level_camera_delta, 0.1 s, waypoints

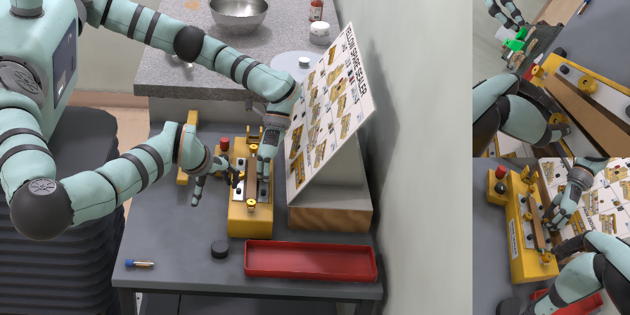R -17 818 967, 1 100 0, 74 -1 67, 81, tips 13 -11 103, 18 88 105, 4 90 105. L 98 890 1122, 0 100 0, 22 0 98, 13, tips 15 -27 104, 17 -53 105, 3 -52 106. Base. Camera 1769, 2 60 80, 100 -4 0

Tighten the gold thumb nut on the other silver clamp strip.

R501500500500500500500t500500501i500502500m500500500 L501500500501499500507t500503500i500496500m500496500 B500500500
